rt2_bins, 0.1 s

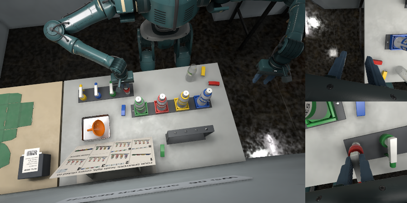R 303 -278 105, 0 0 -100, 1 -100 0, 15. L 434 374 254, 14 -4 -99, -26 -97 0, 40. Base. Camera 749 -167 1021, -34 3 -94, 13 99 -1

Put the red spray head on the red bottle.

0 129 128 137 128 127 139 234 128 128 128 128 128 128 162 128 128 128
